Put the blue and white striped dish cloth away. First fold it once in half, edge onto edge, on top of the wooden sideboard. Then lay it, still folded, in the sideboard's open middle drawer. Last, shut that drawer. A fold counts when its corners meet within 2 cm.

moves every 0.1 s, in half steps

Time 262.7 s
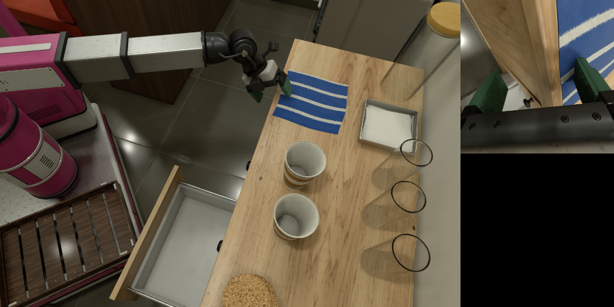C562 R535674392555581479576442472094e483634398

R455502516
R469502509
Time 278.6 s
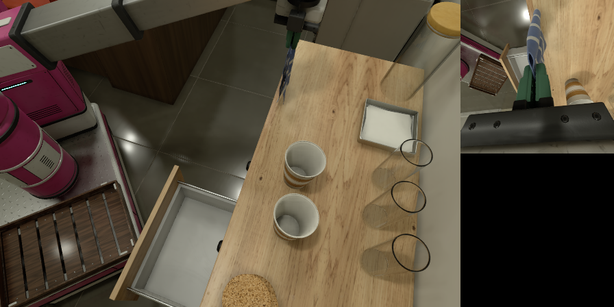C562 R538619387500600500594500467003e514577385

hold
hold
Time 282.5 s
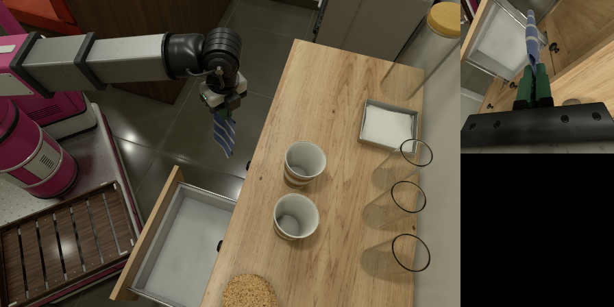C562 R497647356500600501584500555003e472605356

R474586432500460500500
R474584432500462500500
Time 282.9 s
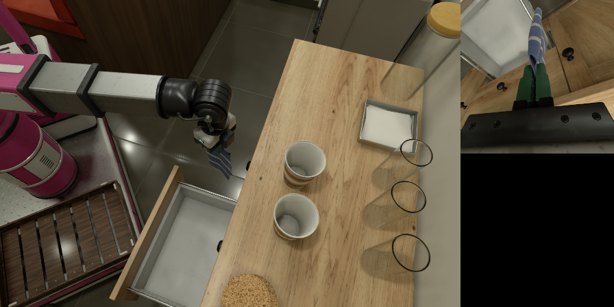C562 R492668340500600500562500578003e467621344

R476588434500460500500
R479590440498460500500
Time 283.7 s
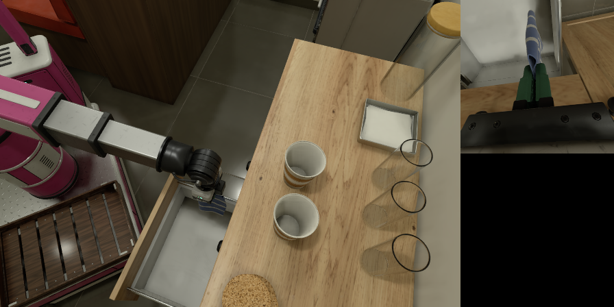C562 R486707323500600500533500594003e462656330

R497594494
R498594496
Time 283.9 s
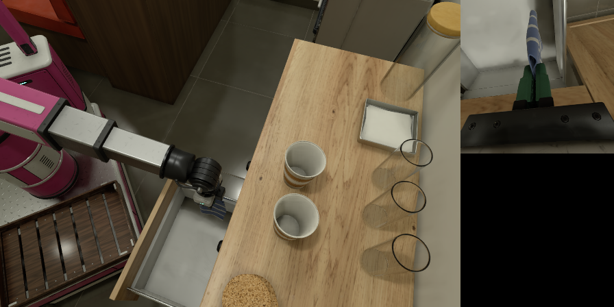C562 R486718322500600500534500594003e462665329

R495592492
R492584483502500500500
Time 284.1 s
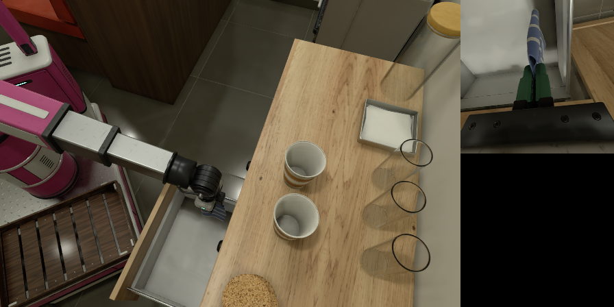C562 R485728322500600500534500594003e462673329

R489572471504500500500
R485562461504500500500
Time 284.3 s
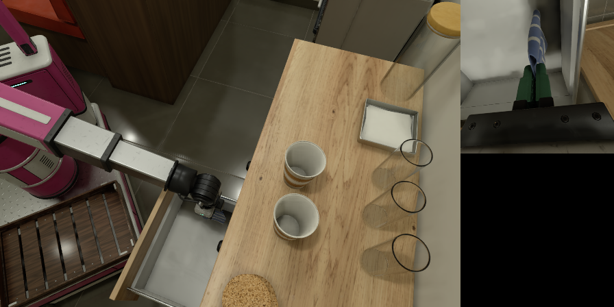C562 R485734320500600501534499594003e461681325

R482554455504500498500
R482550451504500498500
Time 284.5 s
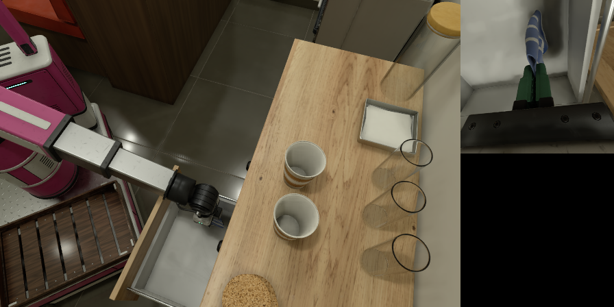C562 R483742315501600503534497594003e459686321

R482548449506500497500
R482548449506500497500
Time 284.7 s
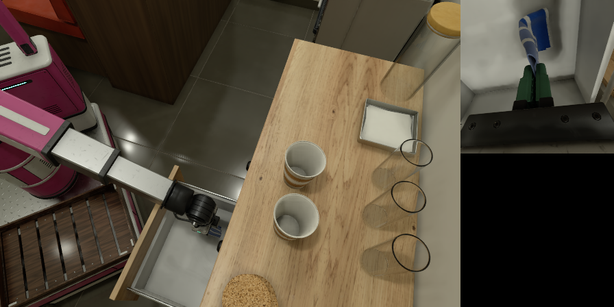C562 R481748310502600505534495594003e458691316

R482548449506500497500
R480548450506500497500
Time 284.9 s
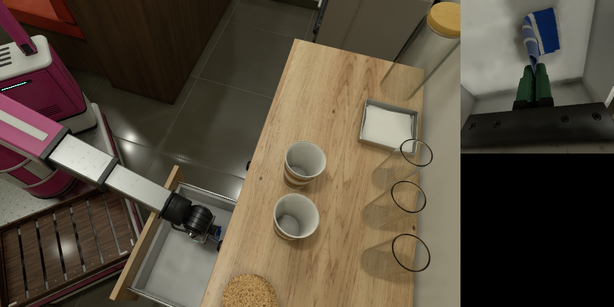C562 R479753304503600507534493594003e456696310

R479546448508500497500
R479546448508500497500
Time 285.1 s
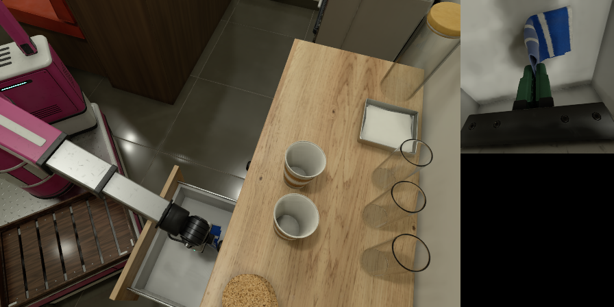C562 R477758299504599509534490594003e454701304

R481546447506500497500
R481546447506500497500
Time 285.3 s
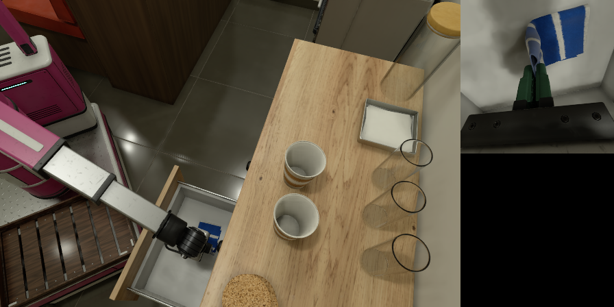C562 R475763294504599512534487593003e452705298

R482546449506500499500
R482544451508500499500
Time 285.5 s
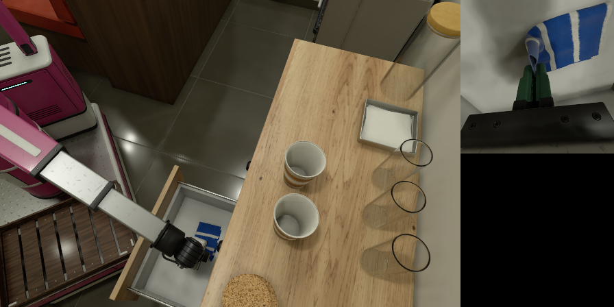C562 R473768288505599514534485593003e451710292

R484540453508500497500
R484534457508500497500
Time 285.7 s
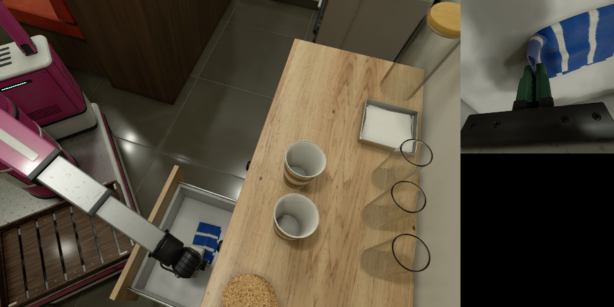C562 R472773283506598517533482593003e449714287

R485528463508500497500
R487524465508500497500
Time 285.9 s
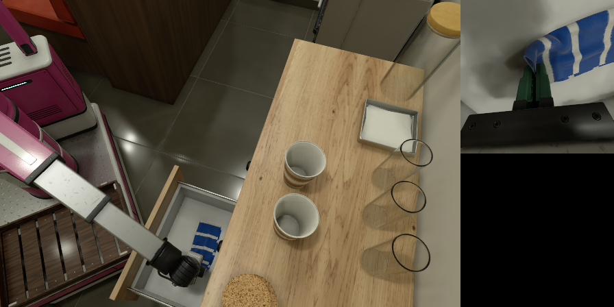C562 R470776279507598520533479592003e448718282

R487522467506500497500
R492514479504500498500
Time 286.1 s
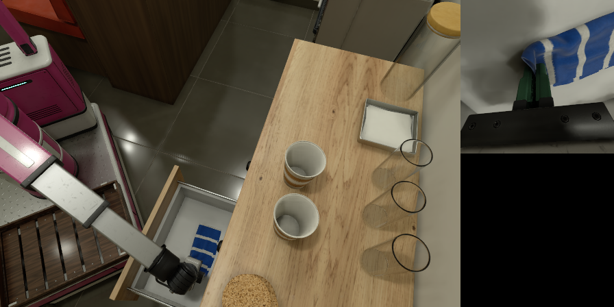C562 R469779276508597522533477591003e446720277

hold
hold
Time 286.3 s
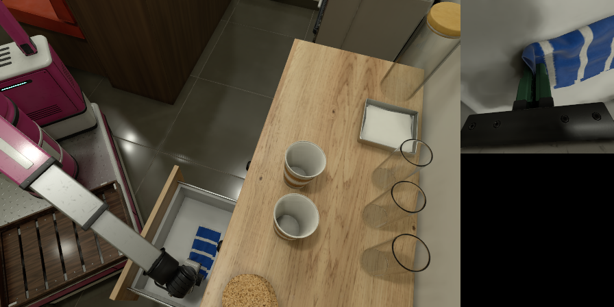C562 R469780275508597523533476591003e446721276

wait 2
R500498500500500500527
hold
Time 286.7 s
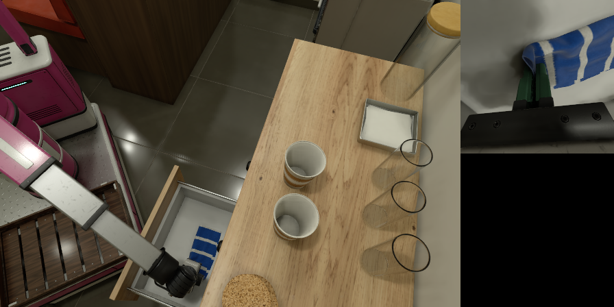C562 R469780275508597523533476591003e446721277

hold
hold
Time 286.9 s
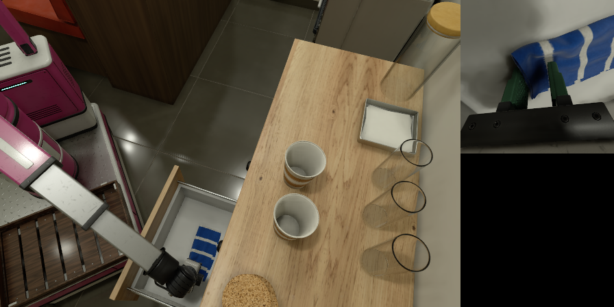C562 R469780275508597523533476591030e446721277

R498494496
R492480483498500500500
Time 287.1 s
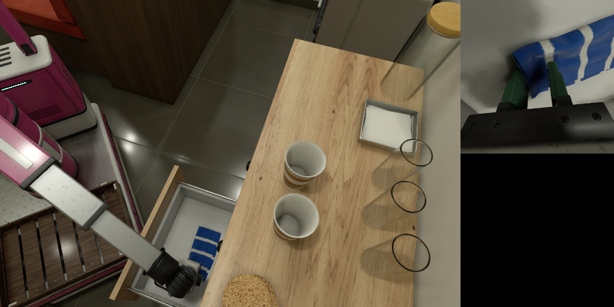C562 R468779275508597523533476591030e446721276

R490458473492500503500
R492430481484500505500
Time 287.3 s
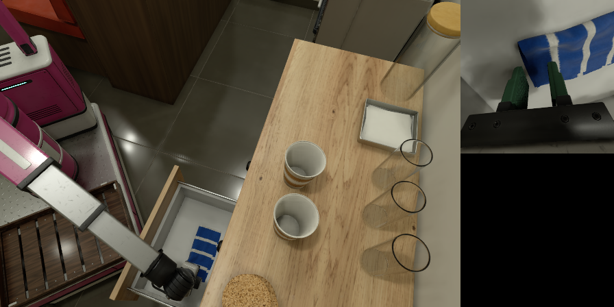C562 R467774271507598519533480592030e445718275

R498408498479500508500
R498398522479500508500
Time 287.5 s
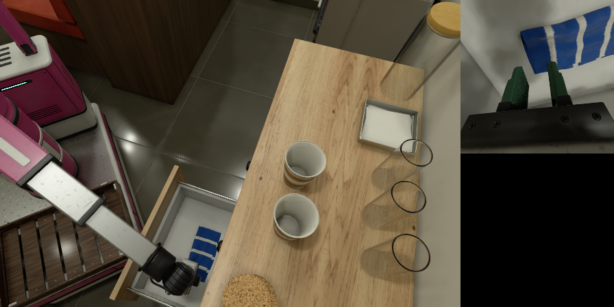C562 R467764272504599511534488593030e446709278

R499398538482500506500
R496400551488498505500
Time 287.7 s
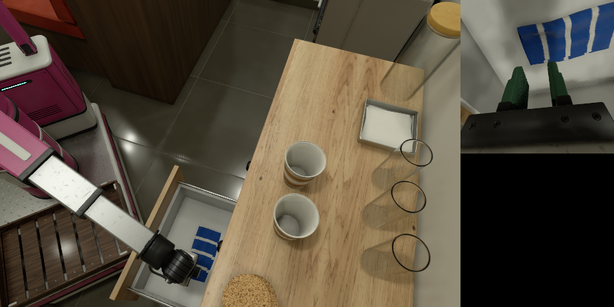C562 R467754277502600505534494594030e446699285

R493402557492500503500
R485404561492500503500
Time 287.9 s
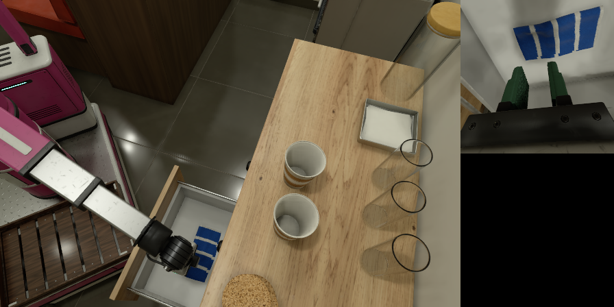C562 R466744283501600503534497594030e445690291

R475408560494500503500
R455418558
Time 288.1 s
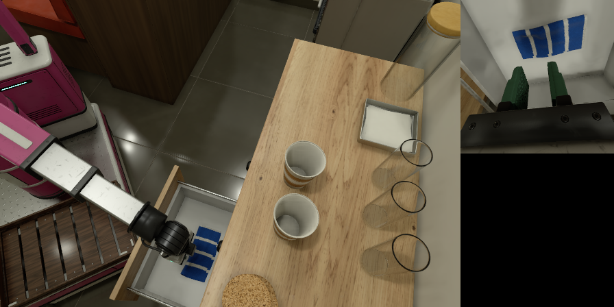C562 R463734289500600500534500594030e443681299

R436426554498500500500
R420436551
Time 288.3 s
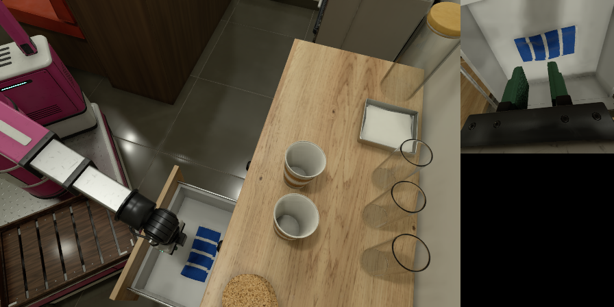C562 R456727295500600499534501594030e436674304

R419446543
R446468527502500500500
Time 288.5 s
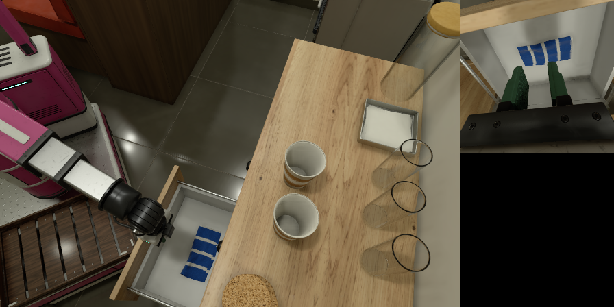C562 R448722299500600499534501594030e428669309

R479486510
hold
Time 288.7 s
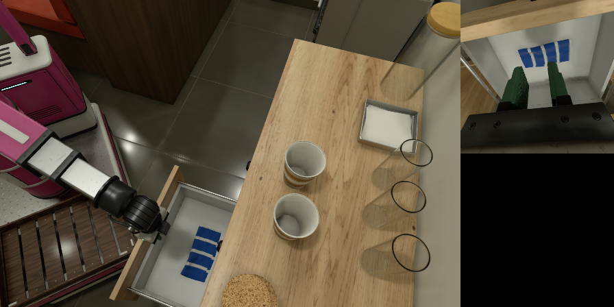C562 R447721299500600500534500594030e425667311

hold
R461502517498500496488
R419504537497500492478
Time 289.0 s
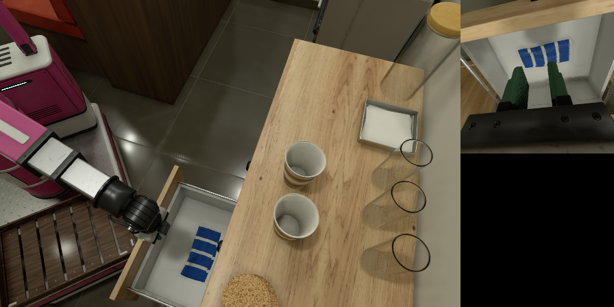C562 R445722300501600500534500594030e422667312

R396504547497500490500
R401510545497500490471
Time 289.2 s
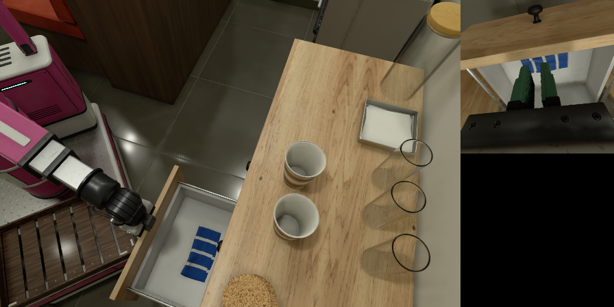C562 R434723305504600499534500594005e410668317

R425534535497500488500
R450564522497500490500
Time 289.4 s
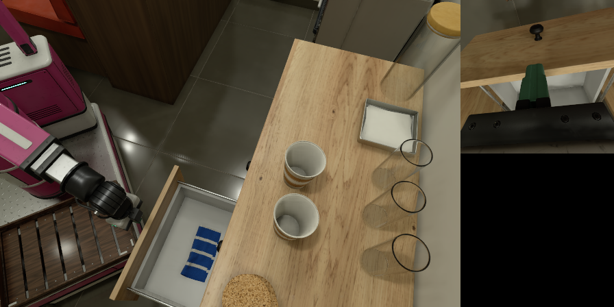C562 R425726309509600497534500594000e400670322

R483582508497500492500
R508582497497500492500
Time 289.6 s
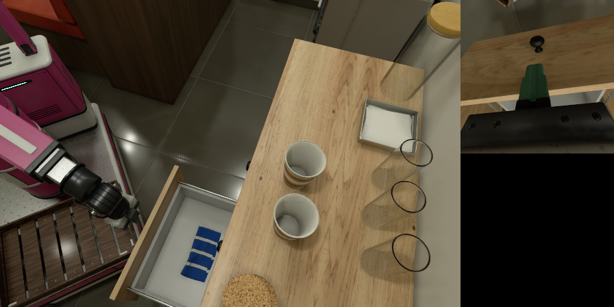C562 R422734311512599496534500594000e396677324

R523554490497500494500
R525520490498500496500
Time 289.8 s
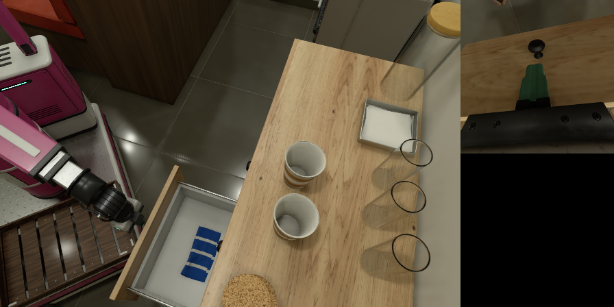C562 R425741310514599495534500594000e398683323

R525500490498500496500
R527498490500500496500
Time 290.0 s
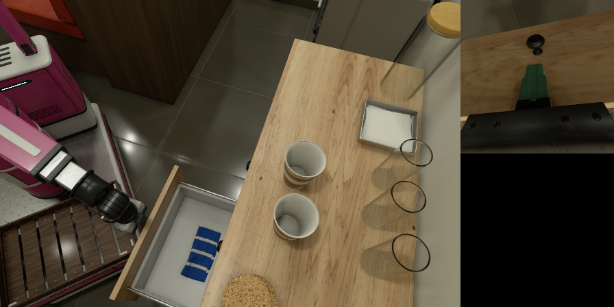C562 R427742309515599494534500594000e400684322

R537500487497500492500
R554500479495500484500
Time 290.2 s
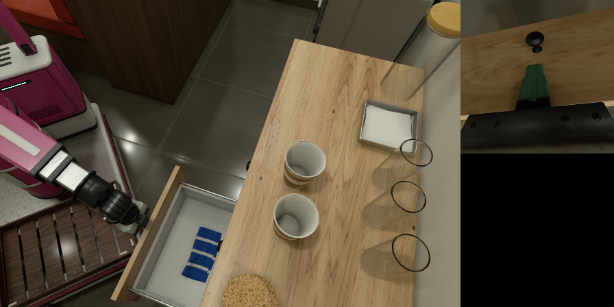C562 R430742308517598494534500594000e401684322

R576502471492500477500
R591504466492500473500
